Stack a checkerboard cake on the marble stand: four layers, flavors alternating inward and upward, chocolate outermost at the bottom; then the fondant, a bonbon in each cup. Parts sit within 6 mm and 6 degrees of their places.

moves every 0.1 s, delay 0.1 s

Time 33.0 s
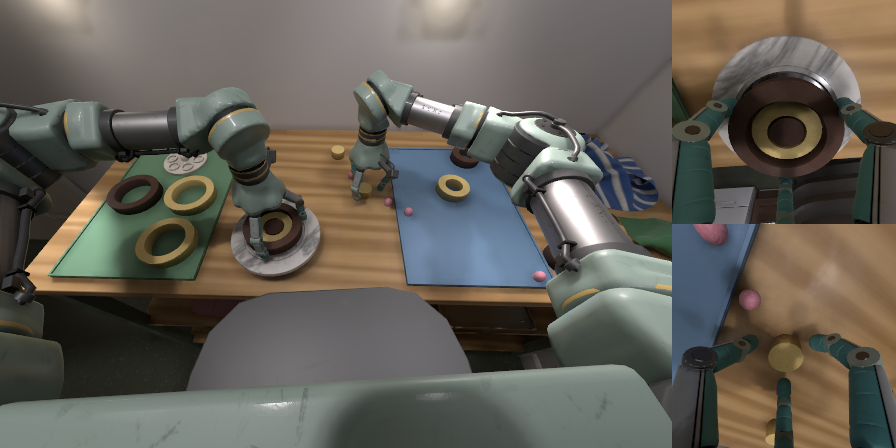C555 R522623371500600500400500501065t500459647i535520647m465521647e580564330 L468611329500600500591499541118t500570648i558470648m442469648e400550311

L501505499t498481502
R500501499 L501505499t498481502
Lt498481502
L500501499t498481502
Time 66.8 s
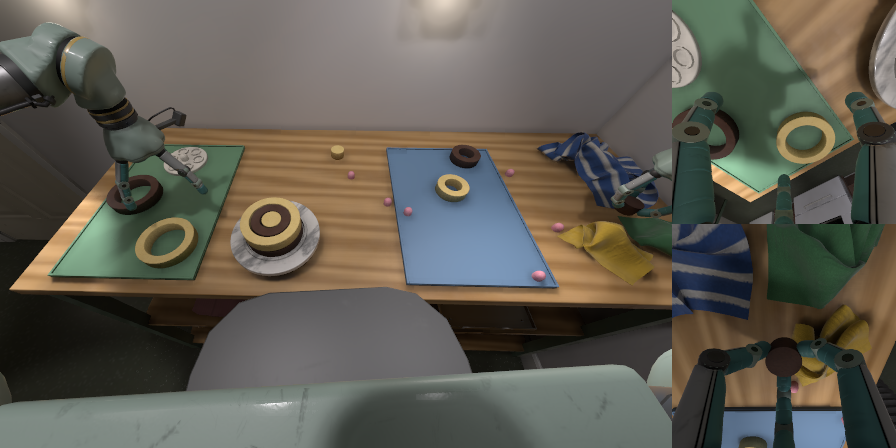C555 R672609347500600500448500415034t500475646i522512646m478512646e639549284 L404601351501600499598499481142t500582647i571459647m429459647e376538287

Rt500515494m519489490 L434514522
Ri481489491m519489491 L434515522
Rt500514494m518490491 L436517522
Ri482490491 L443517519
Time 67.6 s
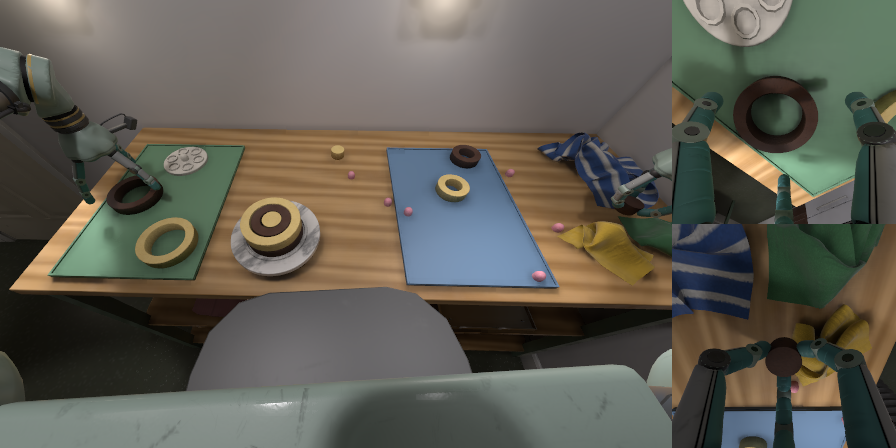C555 R672609347500600500448500415034t500475646i522512646m478513646e640549284 L370611363501600499598499481142t500582647i571459647m429459647e380544293

L496503500
hold
hold
hold
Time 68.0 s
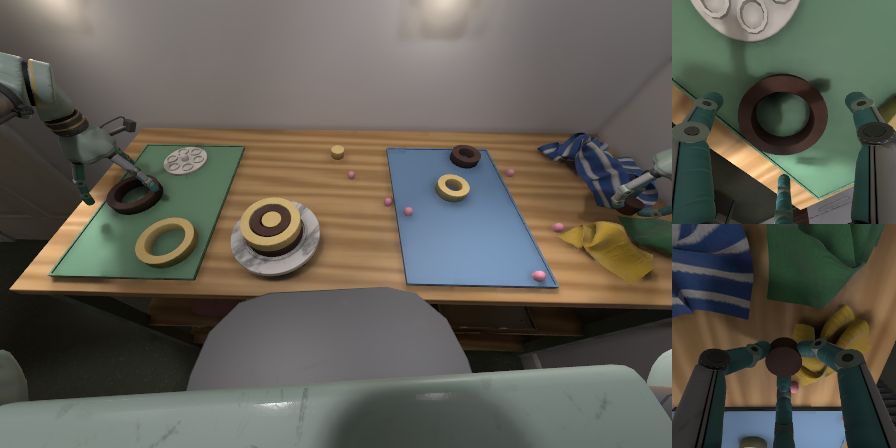C555 R672609347500600500448500415034t500475646i522512646m478513646e639549284 L368613364500600500598500481142t500582647i571459647m429459647e380546294

hold
R497498499
hold
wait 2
R490497498
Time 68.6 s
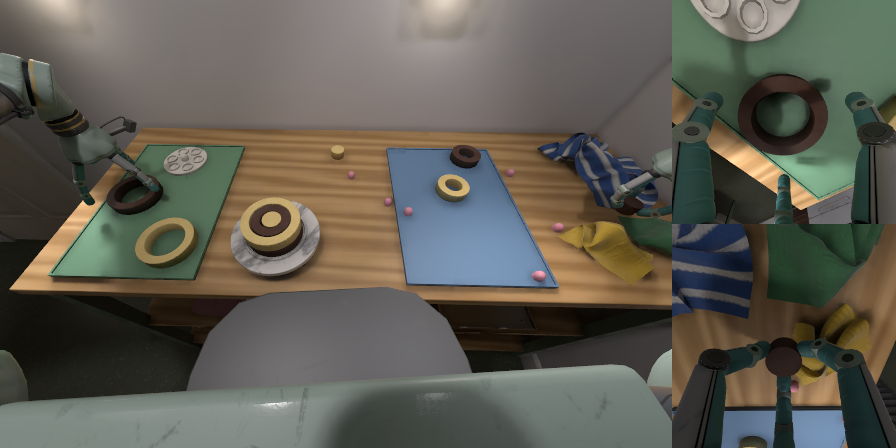C555 R672609347500600500448500415034t500475646i522512646m478513646e640549283 L368613364500600500598500481142t500582647i571459647m429459647e380546294

R481496498
R465494497
R452493497
R439492496
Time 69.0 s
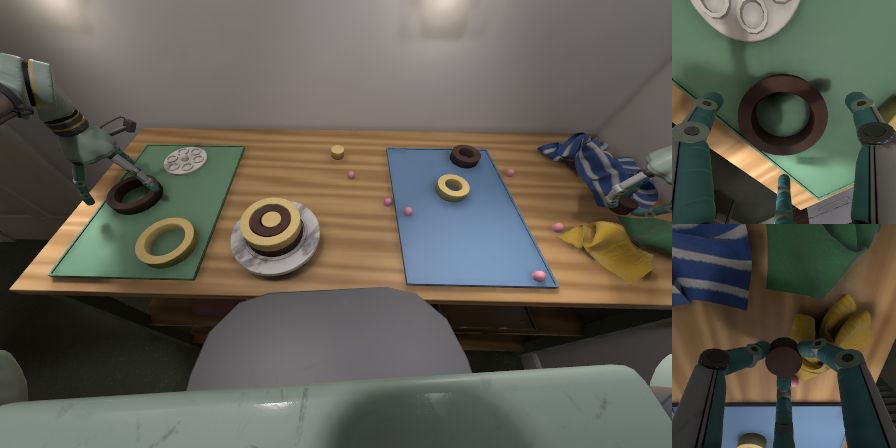C555 R665608346500600500448501415034t500475646i522512646m478513646e642549278 L368613363500600500598500481142t500582647i571459647m429459647e380546294

R432492496
R429492496
R428491495
R428491494499500501500
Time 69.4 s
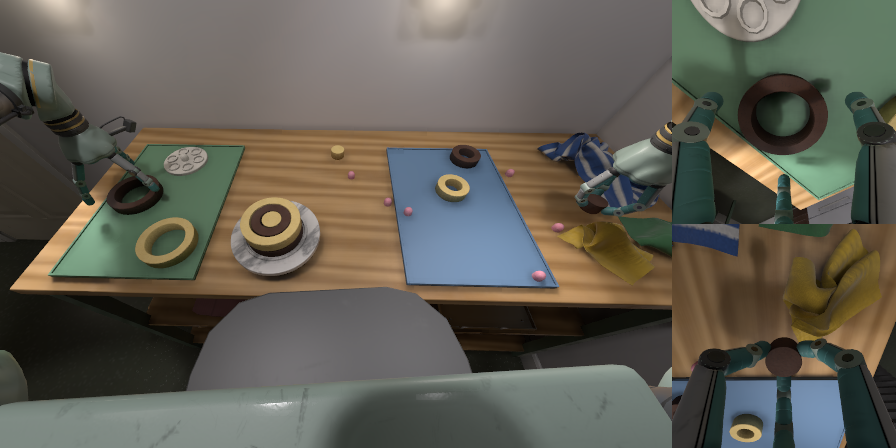C555 R646606346501600501448501415034t500475646i522512646m478513646e644550274 L368613364500600500598500481142t500582647i571459647m429459647e380546294

R429492492
R429492492
R429492492
R429492493
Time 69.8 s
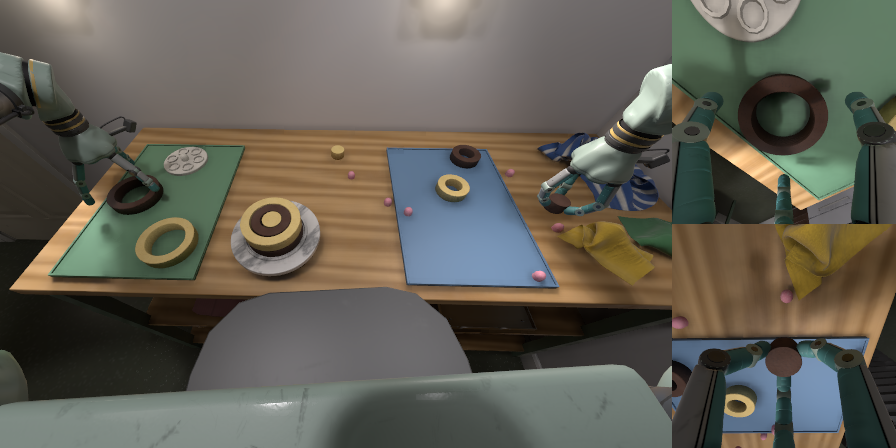C555 R620604343501600500448500415034t500475646i522512646m478513646e643549277 L368613364500600500598500481142t500582647i571459647m429459647e381546294

R429492493e487495528
R429492493
R429492494
R429491494
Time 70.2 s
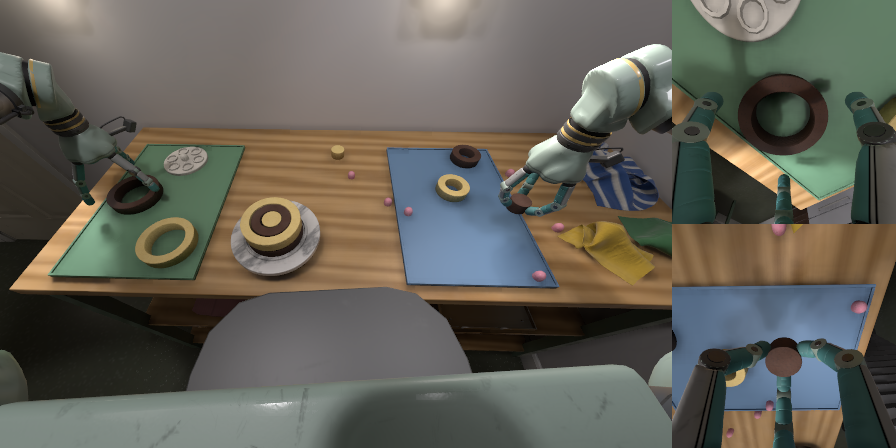C555 R597601341500600500448500415034t500475646i522512646m478513646e638548286 L368613364500600500598500481142t500582647i571459647m429459647e381546294

R429491494
R429491495
R429492495
R430492494
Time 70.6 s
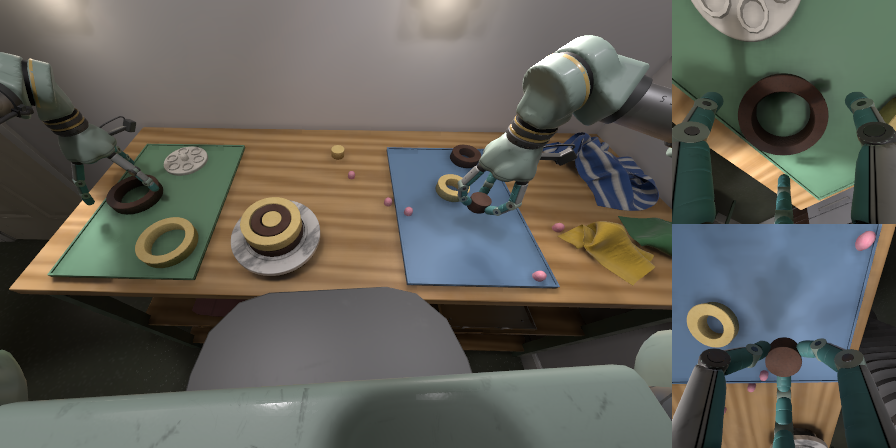C555 R576599339500600500448500415034t500475646i522512646m478513646e631547297 L369612364500600500598500481142t500582647i571459647m429459647e381546294

R430491493
R430491493
R430491494
R430492494
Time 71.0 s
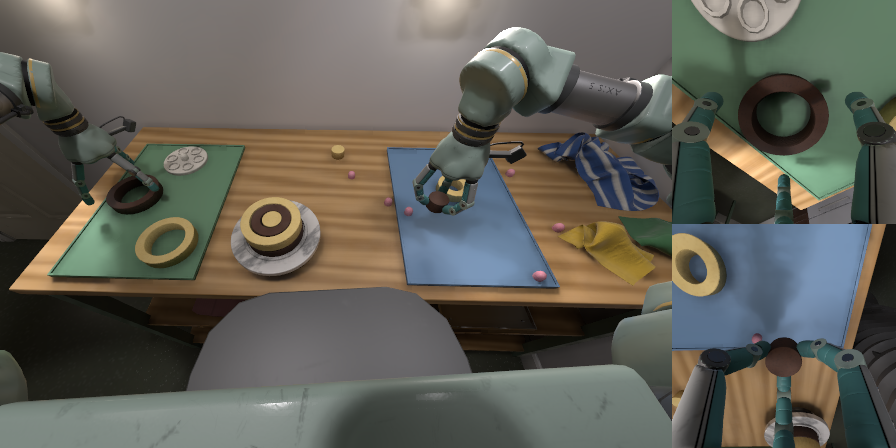C555 R553596337500600500448500415034t500475646i522512646m478513646e617546312 L369613363500600500598500481142t500582647i571459647m429459647e381546294

R430492494
R429493494 L501498499
R429493493
R430494493
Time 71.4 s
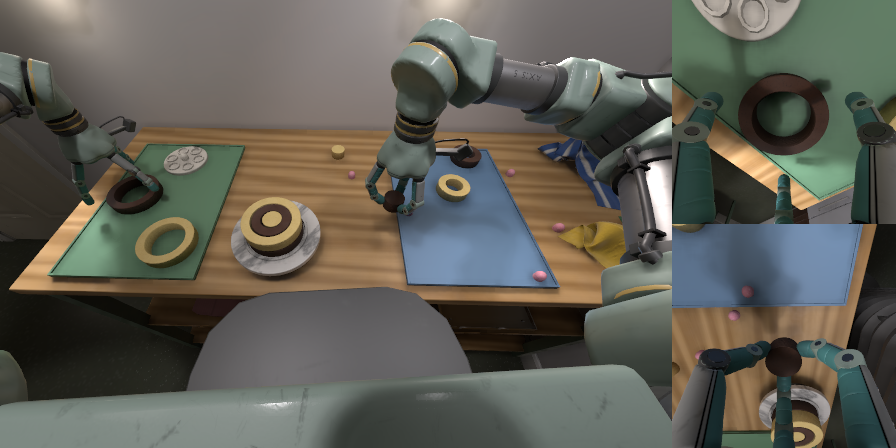C555 R529594335500600500448500415034t500475646i522512646m478513646e598545324 L369613363500600500598500481142t500582647i571459647m429459647e381546294

R431494493
R430494494
R429494494
R429494494
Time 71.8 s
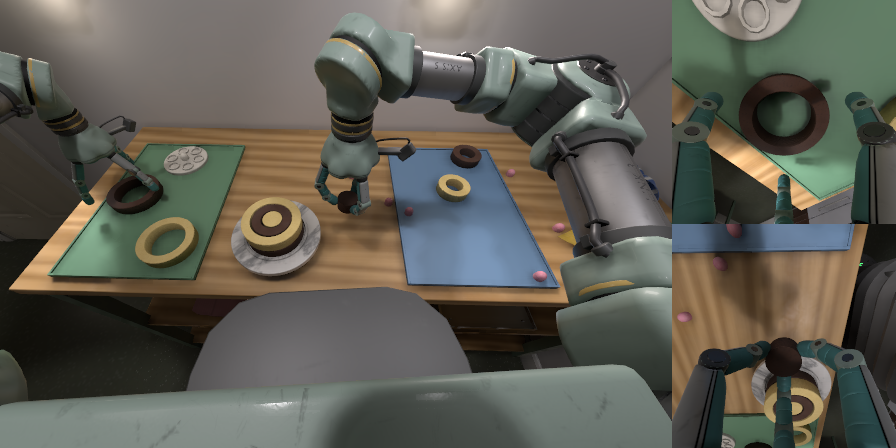C555 R506593333501600499448500415034t500475646i522512646m478513646e575544332 L369613363500600500598500481142t500582647i571459647m429459647e381546294

R430495494
R433497494
R440502495
R455509496
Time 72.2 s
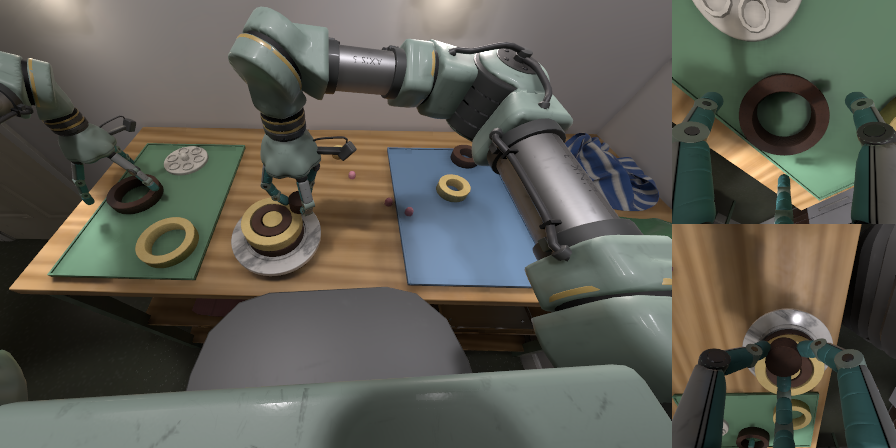C555 R483591331501600499448500414034t500475646i522512646m478513646e552542333 L369613363500600500598500481142t500582647i571459647m429459647e381546294

R471514497
R486514497
R495510498
hold
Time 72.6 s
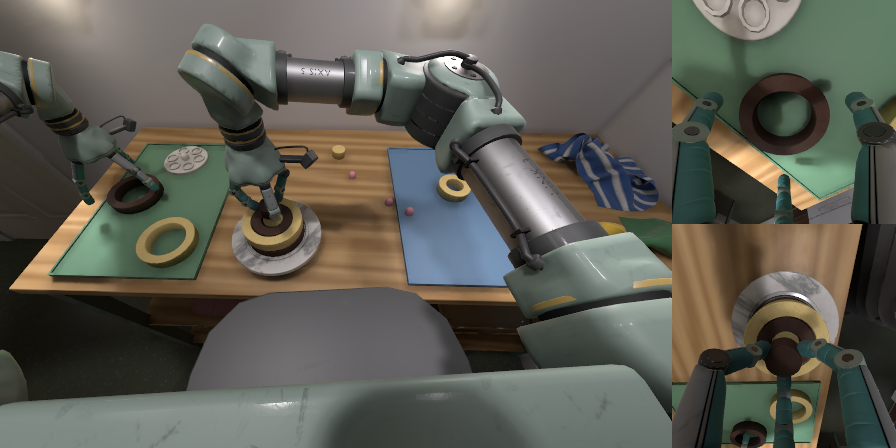C555 R470595330501600500448500415034t500475646i522512646m478513646e540544331 L369613364500600500598500481142t500582647i571459647m429459647e382545294

hold
R501500498
hold
hold
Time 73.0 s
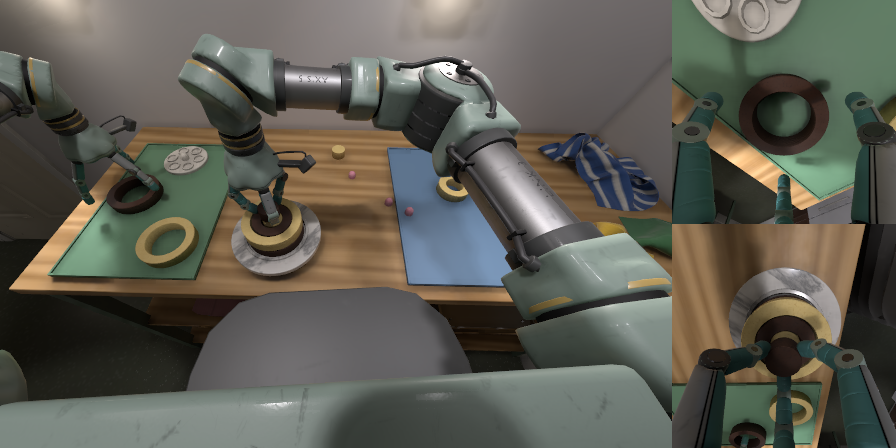C555 R470597330500600500448500415034t500475646i522512646m478513646e539546331 L369612364500600500598500481142t500582647i571459647m429459647e381546294

hold
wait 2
R503499499
hold
hold
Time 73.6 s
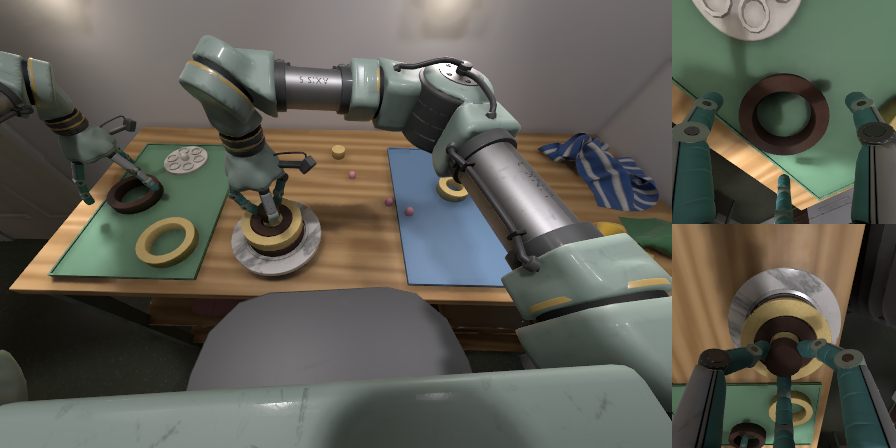C555 R470597330500600500448500415034t500475646i522512646m478513646e540546331 L369613364500600500598500481142t500582647i571459647m429459647e381546294

R502498499
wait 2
R502499499
R502500498
R503502497
R502503497
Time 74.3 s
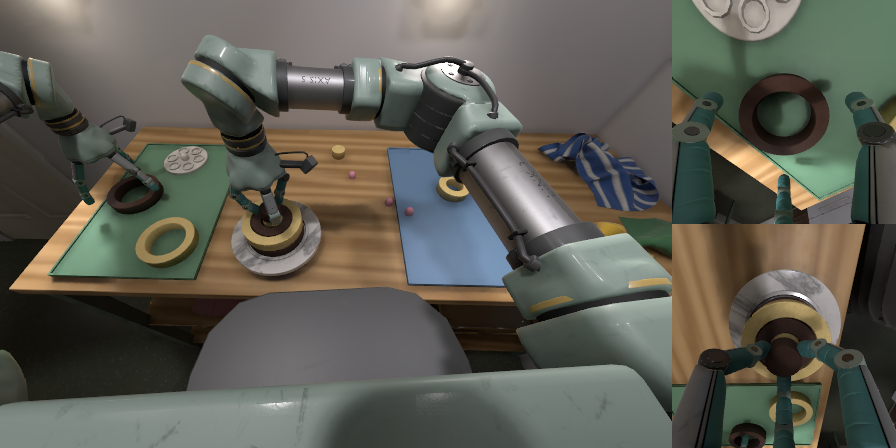C555 R470597330500600500448500414034t500475646i522512646m478513646e540546331 L369613364500600500598500481142t500582647i571459647m429459647e381546294

R502504498
R502504498
R502503499
R501502499
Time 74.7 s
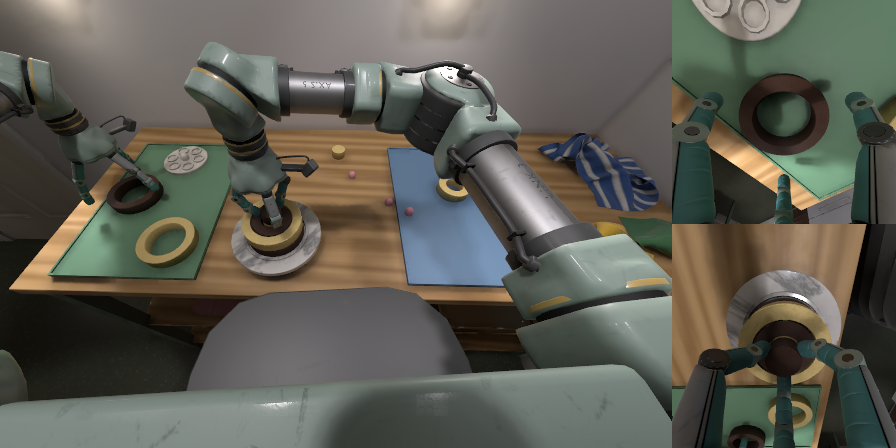C555 R471599330500600500448500415034t500475646i522512646m478513646e541547331 L369613364500600500598500481142t500582647i571459647m429459647e381546294

R501500499
hold
Rm517488492
hold
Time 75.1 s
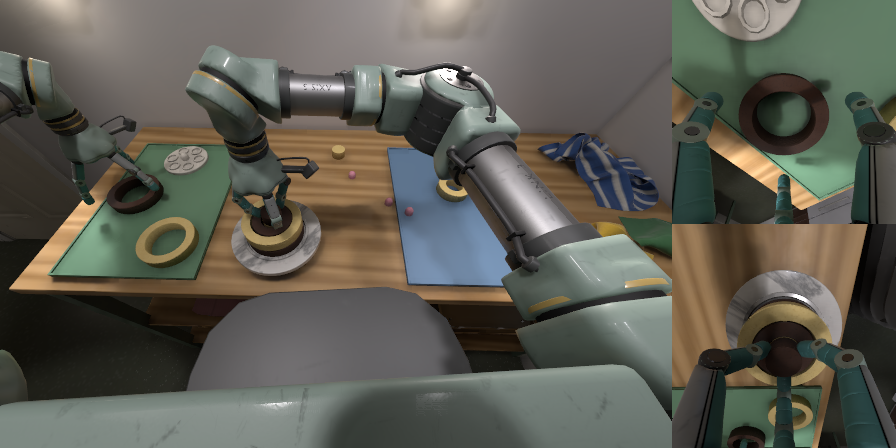C555 R471599330500600500448500415034t500475646i522513646m478513646e540547332 L369612364500600500598500481142t500582647i571459647m429459647e381546294

Rt500512496i484491493m515490493
Rt500505498i493496497m507496497 L501503498
R501499498t500499500i501500500m500501500 L500510498
R501498498t500498500i502501500m499501500 L499518498
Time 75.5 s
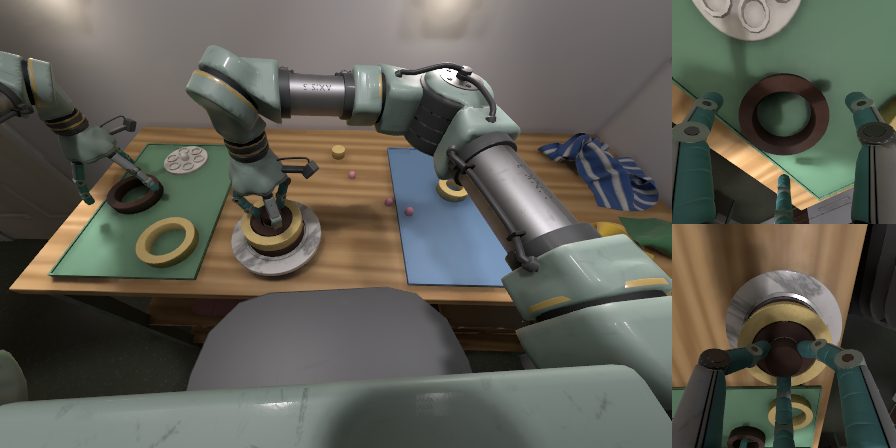C555 R471599330500600500448500415035t500474646i522513646m477513646e540547331 L369613364500600500598500481142t500582647i571459647m429459647e381546294

Rt500497500i503501500m498501500 L499522498
R501492499t500496500i503502500m497502500 L500520498
R501484499t500489500i509505500m490505500 L501516498
R510473503t500482500i516509500m484509500 L502508498
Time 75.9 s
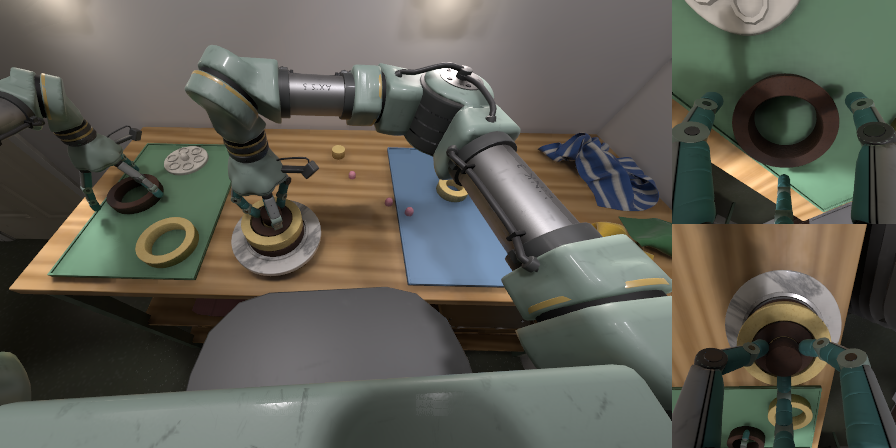C555 R471599329500600500448500415041t500471646i525514646m475514646e540547331 L368620363500600499598500481142t500582647i571459647m429459647e382549294

R522465507t500476500i521512500m479512500 L502503498
R540470514t500477500i521512500m479512500
R555481518
R565495522i508505500e560500503
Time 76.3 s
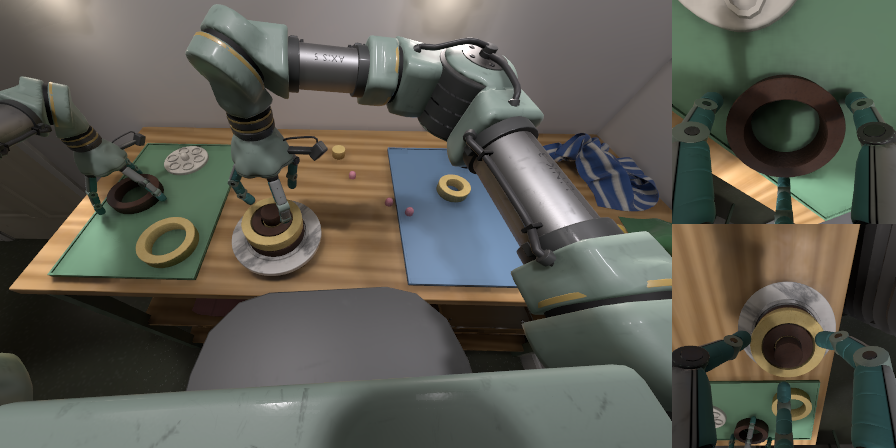C555 R478589333500600500448500415095t500443646i548527647m452528647e551539332 L369622363500600500598500481142t500582647i571459647m429459647e382551295

R569503524e562507501
R569507524
R570509521
R570510521
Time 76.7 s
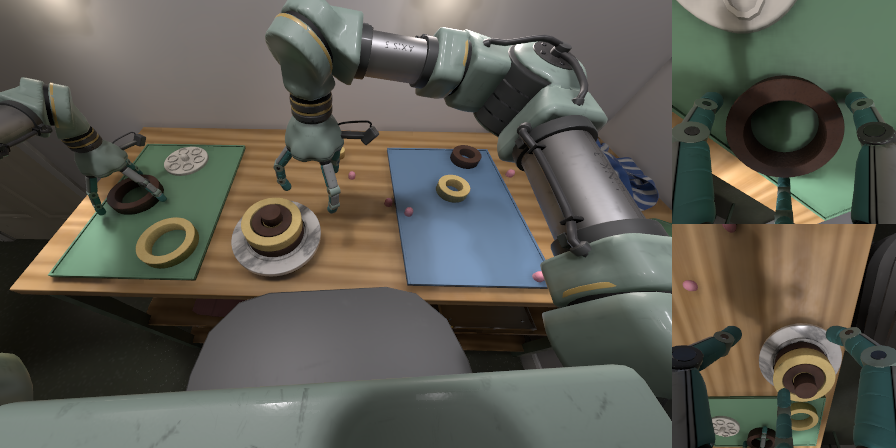C555 R500590341499600500448500415105t500439646i552530647m447530647e572542332 L368623363500600500598500481142t500582647i571459647m429459647e381551294

R570510522
R570510525
R569511525
R569512525
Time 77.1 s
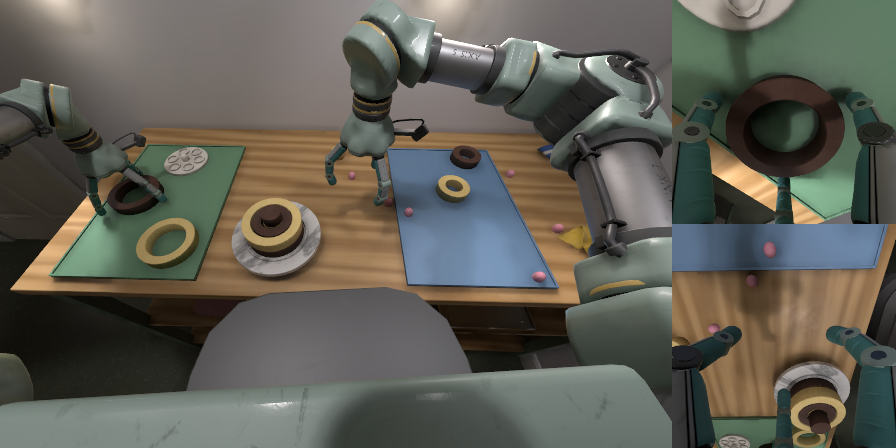C555 R522594349500600500448500415105t500439646i552530647m447530647e591543327 L368623363500600500598500481142t500582647i571459647m429459647e381551295

R568512524
R569512524
R569512524
R570512523
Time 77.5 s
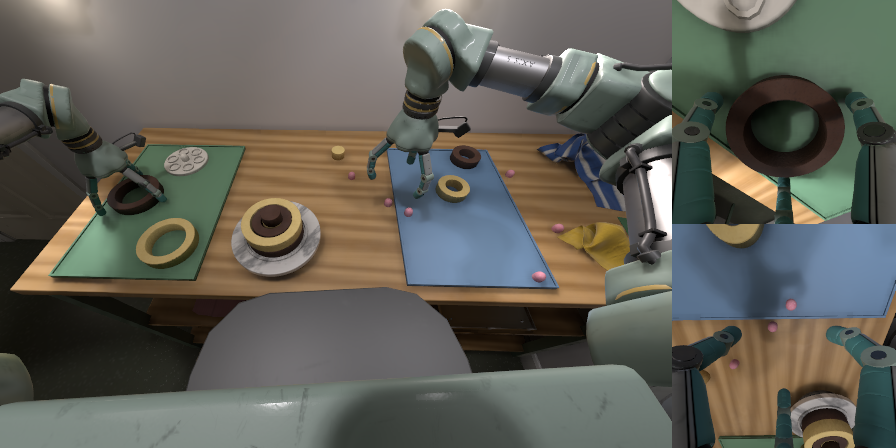C555 R542598357500600499448499414105t500439646i552530647m447530647e603545322 L368623363500600500598500481142t500582647i571459647m429459647e381551295

R569513523
R568515522
R565518522
R558520519
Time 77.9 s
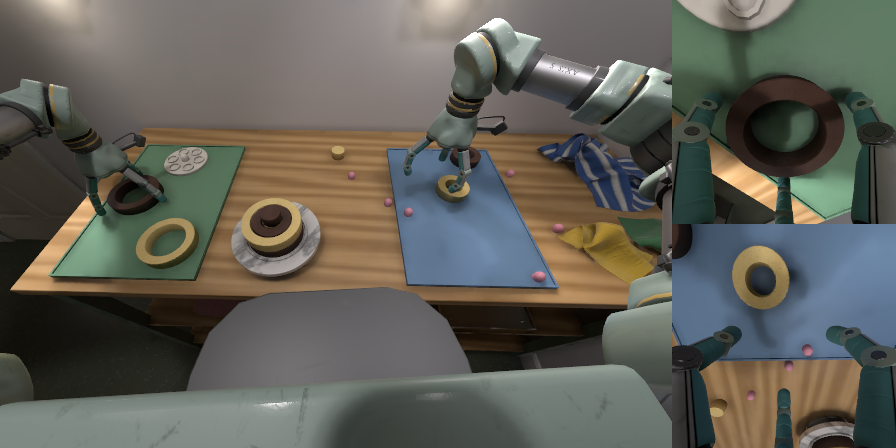C555 R564602365500600499448499414105t500439646i552530647m447530647e613546315 L368623363500600500598500481142t500582647i571459647m429459647e381551295

R547521516
R532520510
R519518505
R508512502
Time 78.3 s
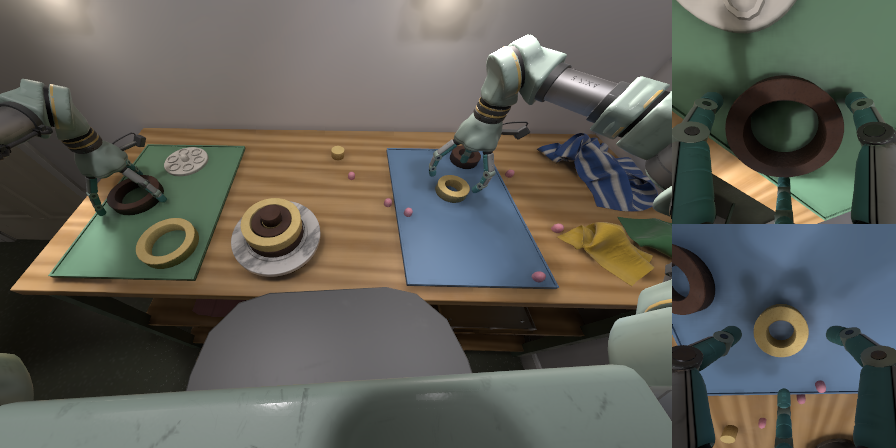C555 R581610372500600499448499414105t500439646i552530647m447530647e618550311 L368623363500600500598500481142t500582647i571459647m429459647e381551295

R503506500
hold
R500499499500499500500
hold
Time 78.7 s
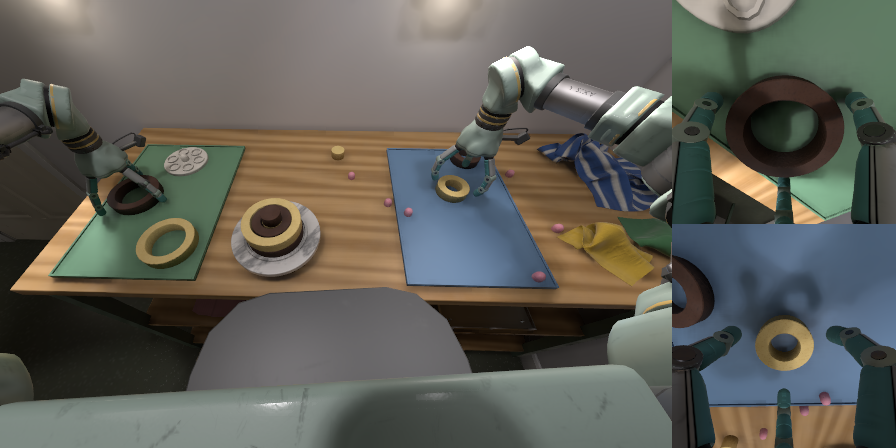C555 R583613372500600500448500414105t500439646i552530647m447530647e618551311 L368623363500600500598500481142t500582647i571459647m429459647e381551295

hold
hold
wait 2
R499498499 L502498498
hold
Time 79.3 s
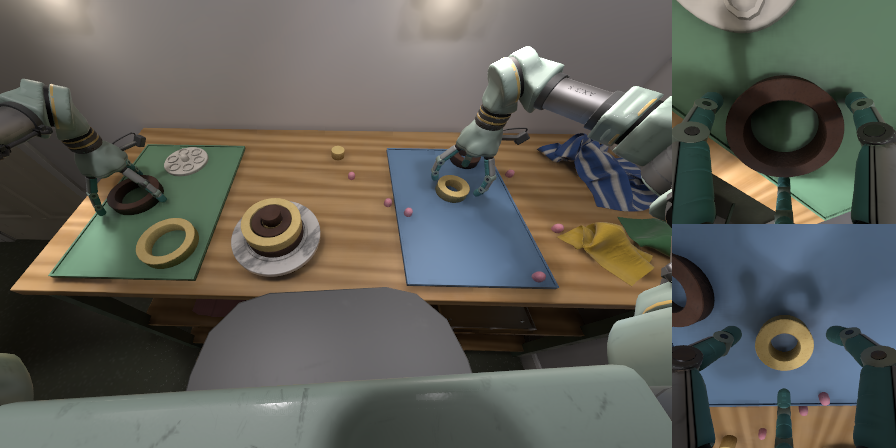C555 R583613372500600499449499414105t500439646i552530647m447530647e618551311 L368623363500600500598500481142t500582647i571459647m429459647e381551295

hold
hold
R499505499
R498511499
R498520499
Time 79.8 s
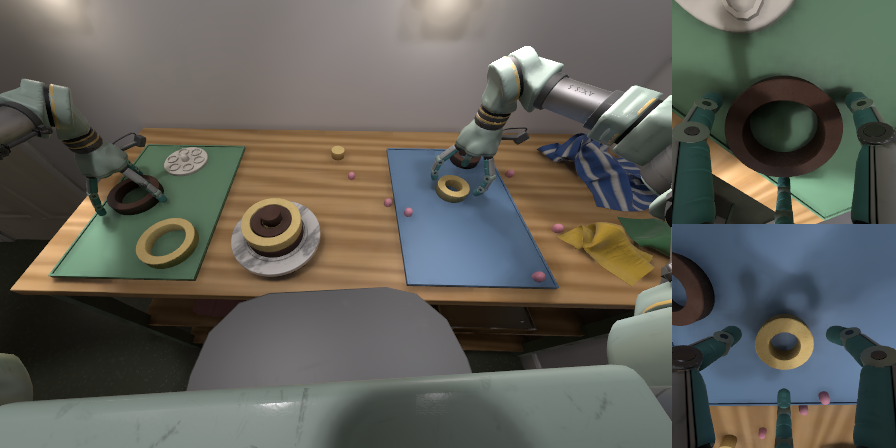C555 R582614372500600499449499414105t500439646i552530647m447530647e618552311 L368623363500600500598500481142t500582647i571459647m429459647e381551294

R499523500
R500522499
R501515499
R501508498
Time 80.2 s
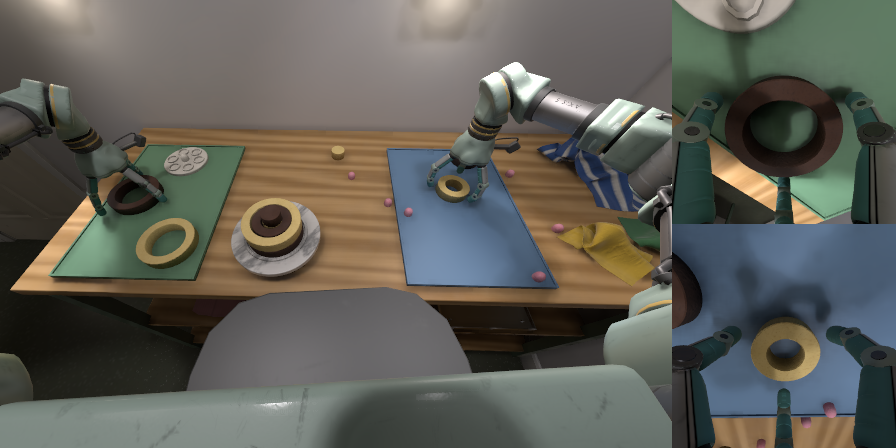C555 R582620372500600499449499414105t500439646i552530647m447530647e617555312 L368623363500600500598500481142t500582647i571459647m429459647e381551294

hold
R500500499
hold
hold
hold
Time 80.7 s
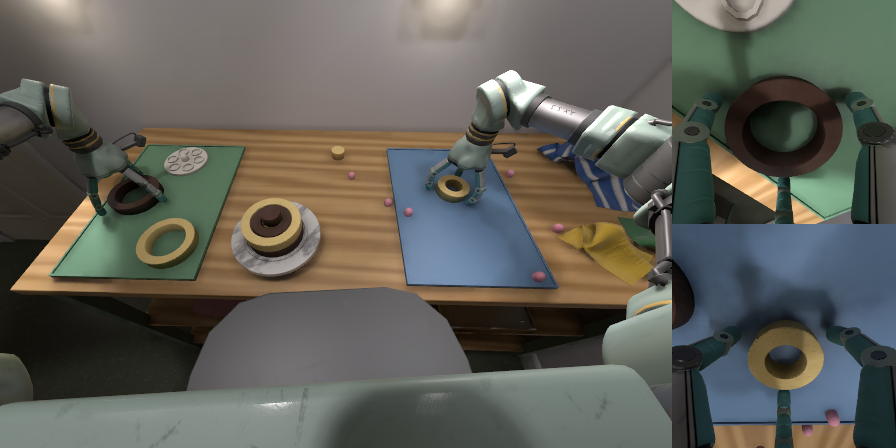C555 R582623372500600499449499414105t500439646i552530647m447530647e617556312 L368623363500600500598500481142t500582647i571459647m429459647e381551294

Rt500511500i493496500m507496500 Lt500492500i493504500m507504500
Rt500515500i490494500m510494500 Lt500488500i490506500m510506500
Rt500512500i490494500m510494500 Lt500489499i490505499
Ri496497500m504498500 Lt500492499i496502499m507504498
Ri496497500m504498500 Lt500495500i496502500m502501499
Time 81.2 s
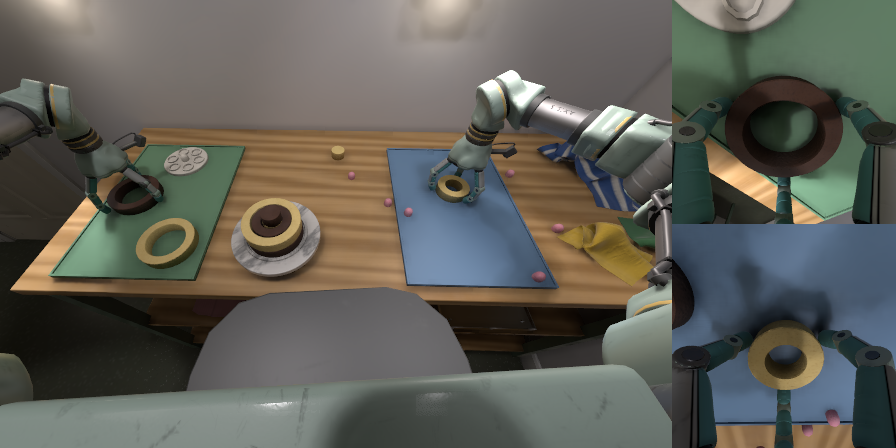C555 R582623372500600499449499414082t500453646i544525647m457525647e617556312 L368623363500600500598500481124t500570647i560465647m439465647e381551294

Rt500499500i499500500m501500500 Lt500506500m503501499
Rt500509499i487492498m513492498 Lt500496502i484509502m512507502
Rt500519497i475486494m525486494 Lt500483503i471517500m527516501
R500495498t500523495i471483491m529483491 L501495499t500474502i464520498m534519499
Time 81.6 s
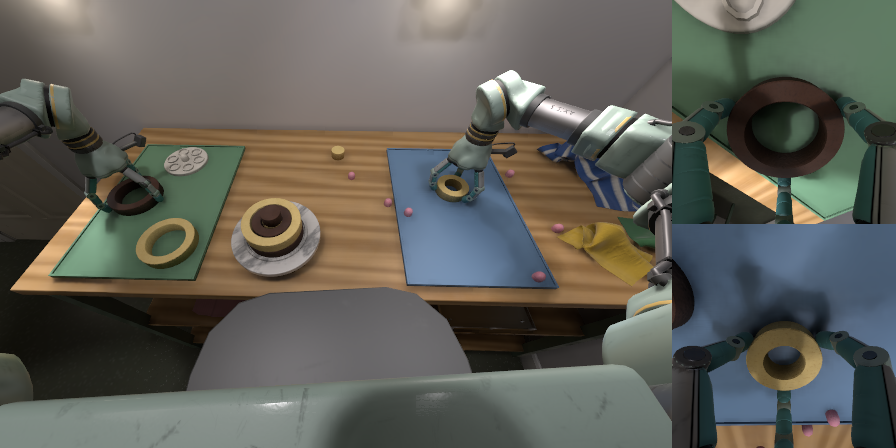C555 R582623372500600499449499414077t500454646i541523646m460523646e617556312 L368623363500600500598500481119t500570647i558468647m442468647e381551294

R501488498t500518496i477487494m523487494 L501489499t500479502i469516499m530515500
R494478496t500513497i482490496m517491496 L505477499t500483502i473514500m526513501
R483468493t500509499i487493498m513493498 L514465499t500486501i477512500m522511501
R467464487t500506499i490495498m510495498 L528460500t500488502i480511501m520509502
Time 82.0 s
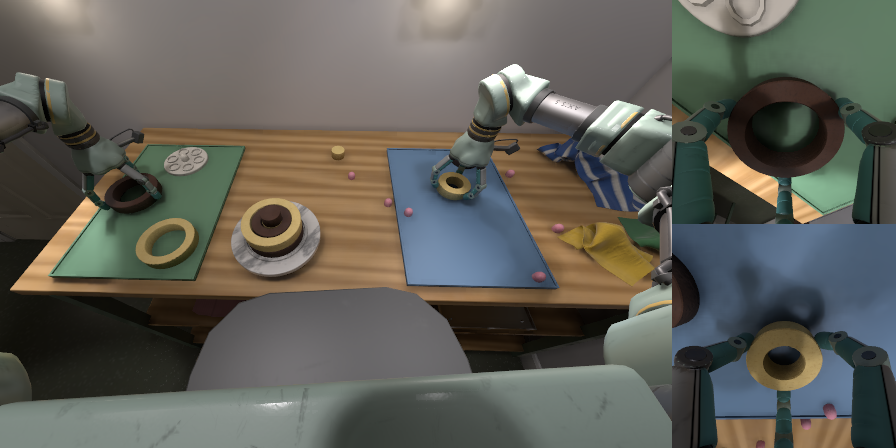C555 R580617372500600499449499414076t500454646i540523646m460523646e618553311 L369617363500600500598500481118t500569648i557468647m442468647e380548294

R454464482t500505499i492496499m508496499 L545464501t500490501i482509501m518508501
R444469478i493496499m507497499 L558474503t500491501i483508501m516507501
R438473476 L567483505t500492501i484508501m515506501
R435477475i492496499m508496499 L570489505
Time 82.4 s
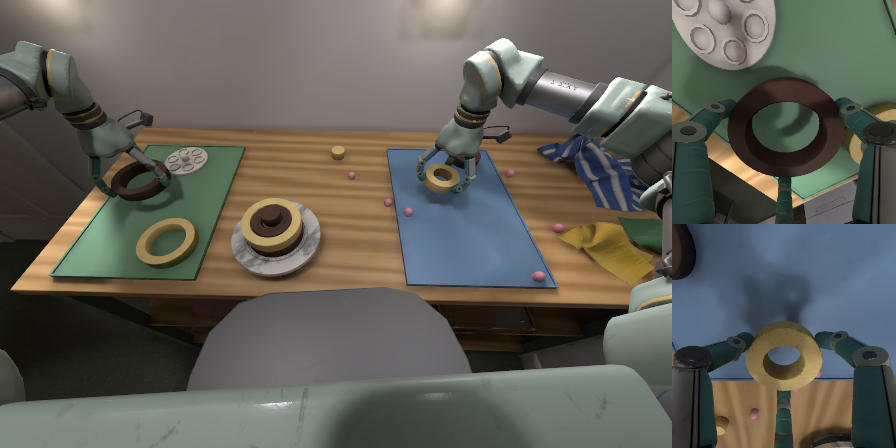C555 R566608366500600500449500414077t500454646i541523646m459523646e615549314 L383609365500600500598500481118t500569648i557468647m442468647e381543294

R434479476i491495499m509496499 L570493504i485507501
R434481476 L565495503t500493501
R435481476 L556496503501500499500
R435481476 L543497503
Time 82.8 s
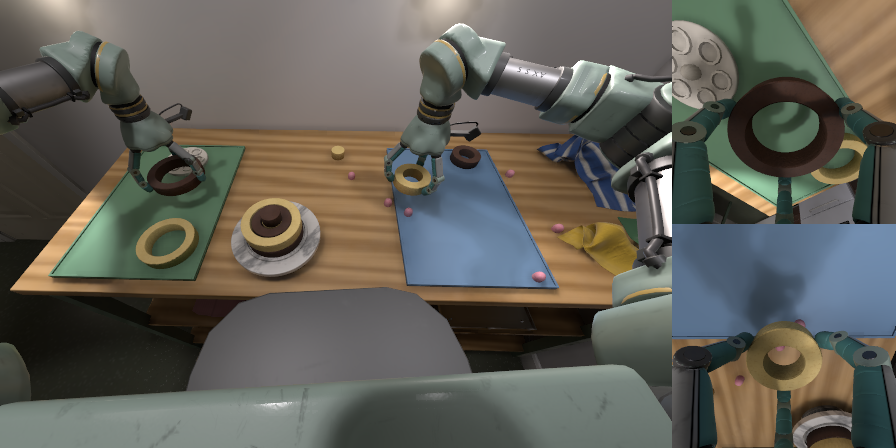C555 R542601357500600500449500414077t500454646i541523646m460523646e602546322 L407606367500600500598500481118t500570647i557468647m442468647e386541299

R437480475 L530497501
R437480475 L517498499
R438480475 L509498498
R437480475
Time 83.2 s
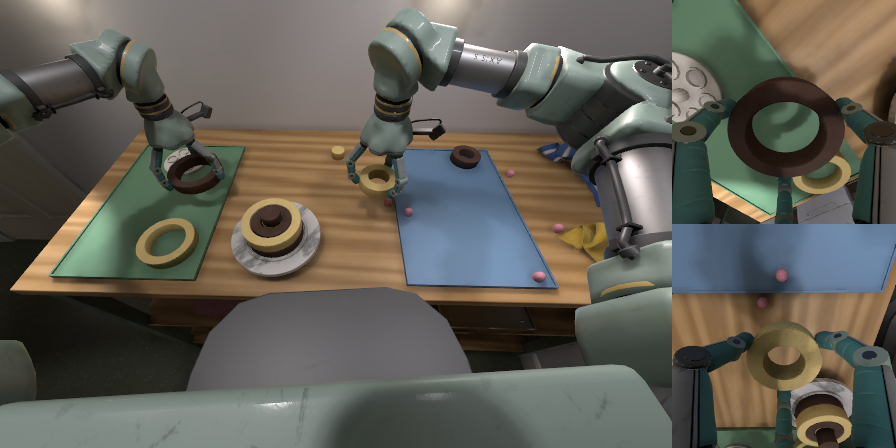C555 R524595350500600500449500414077t500454646i541523646m460523646e591543327 L415606367500600500598500481118t500570647i557468647m442468647e389540301

R437481475e443494514
R436481474e442493511 Lm515505501
R437482473e440493508
R437483473e437493505
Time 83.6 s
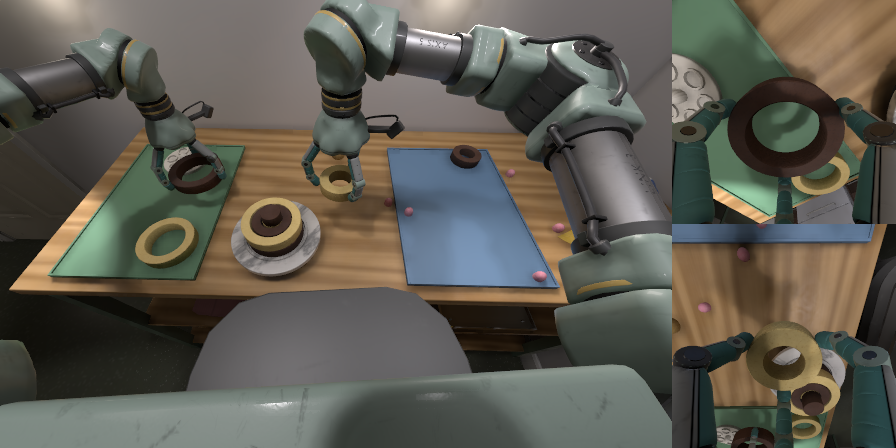C555 R500588341500600499449500414077t500454646i541523646m460523646e569539332 L416606367501600500598500481118t500570647i557468647m442468647e389540301

R436485474
R436490475
R439497477501500500500
R451506481
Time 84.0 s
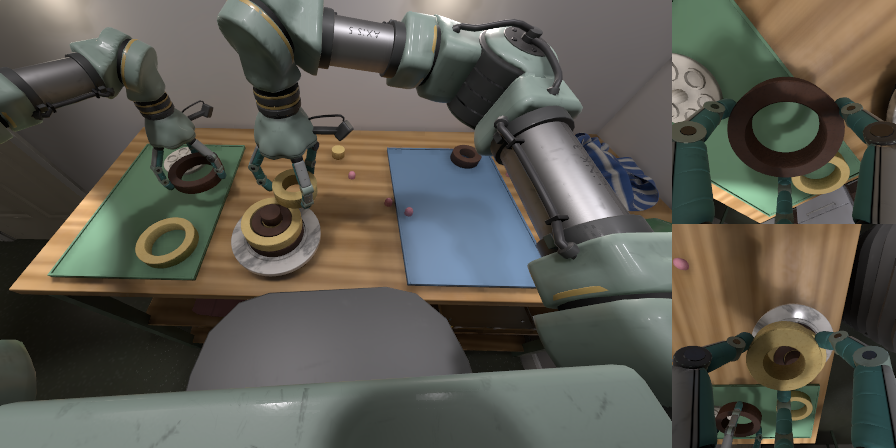C555 R481585334500600499449500414077t500454646i541523646m460523646e553537332 L416606367501600501598499481118t500570647i557468647m442468647e389540301

R469515488
R485518494
R496515497
R500508498
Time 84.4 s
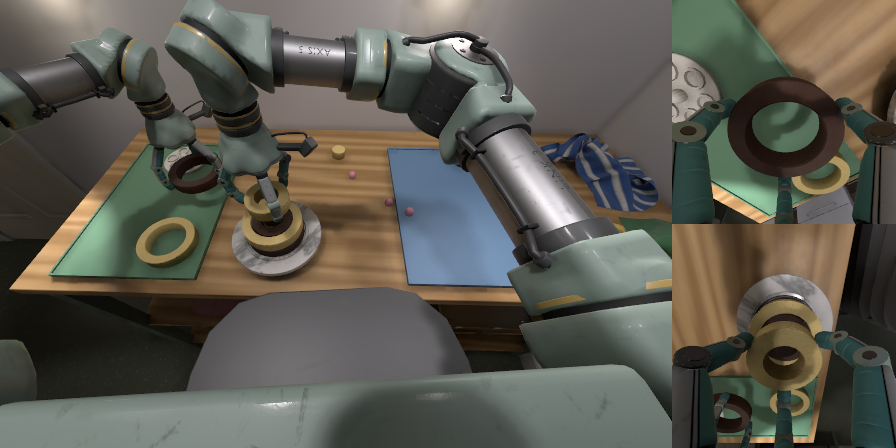C555 R471590330501600500449500414077t500454646i541523646m460523646e540540331 L416606368501600500598499481118t500570647i557468647m442468647e390540302

R501503498i491496499m509495499
hold
hold
L501498499
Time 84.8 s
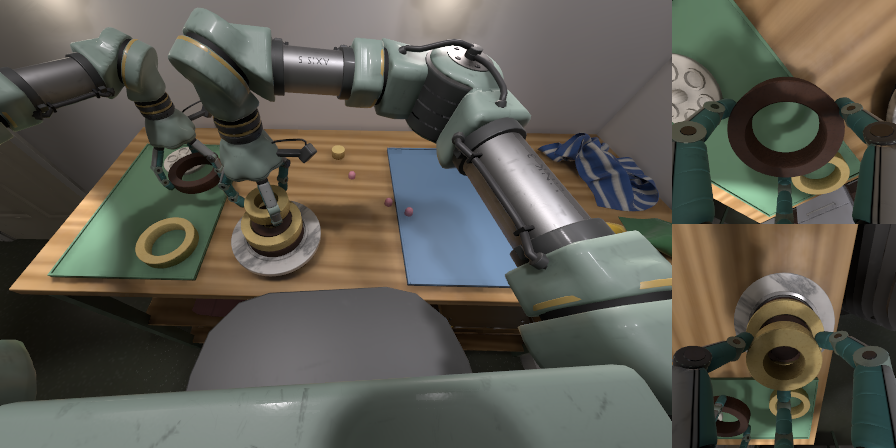C555 R470591330501600500449500414077t500454646i541523646m459523646e540541331 L416606368501600501598499481118t500570647i557468647m442468647e389540302

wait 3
R502498499
R503498499
hold
hold
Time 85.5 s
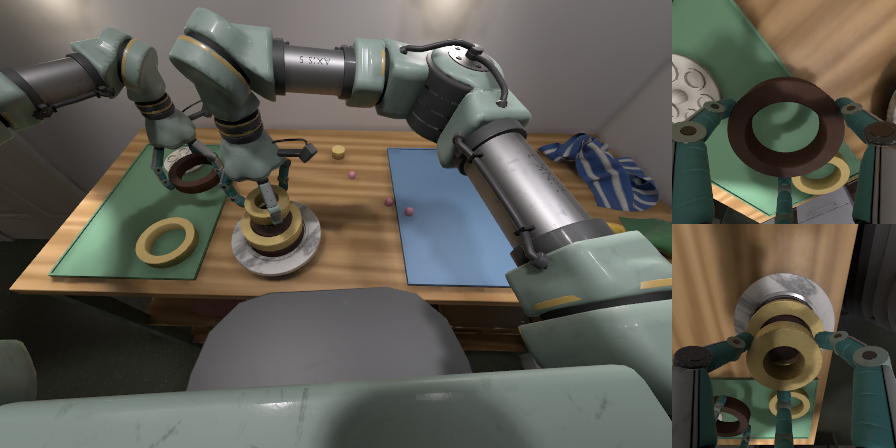C555 R471591330500600500449500414077t500454646i541523646m459523646e540541331 L416606368501600500598499481118t500570647i557468647m442468647e390540302

hold
Li484507501m515504501
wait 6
R501499498
R500501498
R500503497
R500505498
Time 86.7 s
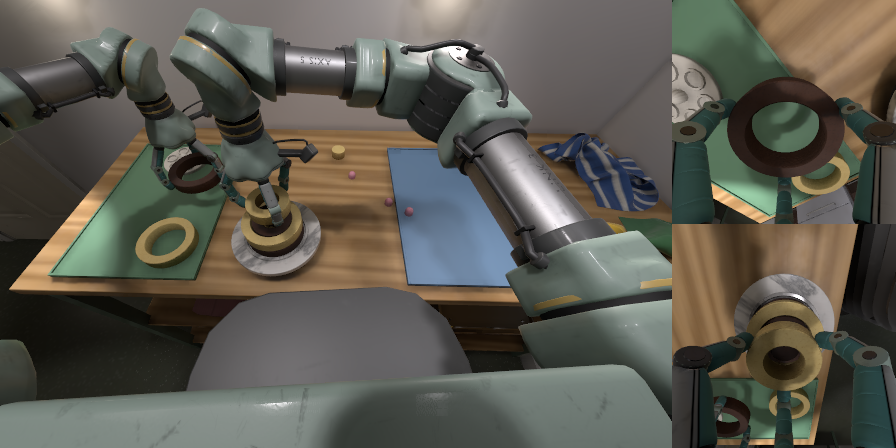C555 R471591330500600500449500414077t500454646i541523646m459523646e540541331 L416606368501600500598499481118t500570647i557468647m442467647e389540302

R501506498
R501506498
R501505498
R501505499
